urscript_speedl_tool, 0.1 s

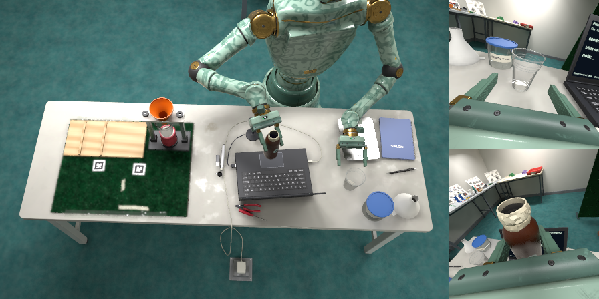R 179 1432 684, 31 33 -89, -95 2 -32, 53. L 562 1737 742, -3 20 -98, -100 0 3, 104. Base. Camera 1801, 0 91 42, 100 0 0

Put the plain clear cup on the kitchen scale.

speedl(in_tool([0.000, 0.000, 0.000, 0.00, 0.00, 0.00]), a=5) # right
rq_move(155) # right
speedl(in_tool([0.010, 0.005, 0.048, 0.00, 0.00, 0.00]), a=5) # left
rq_move(14) # left
set_base([0.000, 0.000, 0.00])
